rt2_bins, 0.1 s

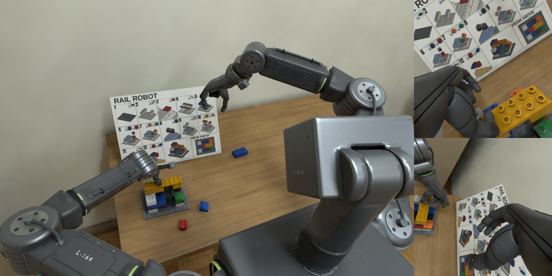R 567 -59 337, 0 0 -100, 64 77 0, 41, tips 13 13 105, 20 66 105, 5 67 105, -8 34 55, -18 33 50. L 553 146 97, -2 -21 -98, -100 8 0, 23, tips 15 -16 89, 13 -66 91, 5 -37 62, -8 -34 56, -18 -33 50. Base. Camera -57 245 789, 70 -32 -64, -38 -92 4

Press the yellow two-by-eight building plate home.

0 128 128 128 128 128 128 124 128 128 128 128 128 128 128 128 128 128 128 128 128 128 128 128 128 132 128 128 128 172 128 129 129 128 128 128 128 128 128 128 128 128 128 128 128 128 128 128
